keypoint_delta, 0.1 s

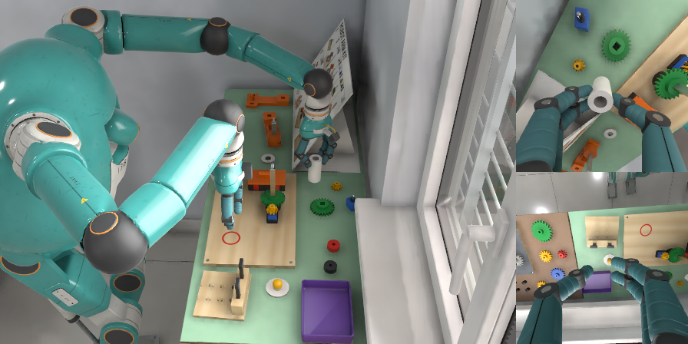R -76 851 875, 0 100 0, 7 0 100, 25, tips 0 -21 145, 12 21 146, -12 21 146. L 123 1011 1240, 0 100 0, -85 0 -53, 25, tips 0 21 145, 12 -21 146, -12 -21 146. Base. Camera 1114, -2 65 76, 100 3 0

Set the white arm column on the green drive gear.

R500500500499500496500500505t500500500i500500500m500500500 L482454488512501508487501491t500487495i500510497m500511497 B500500500
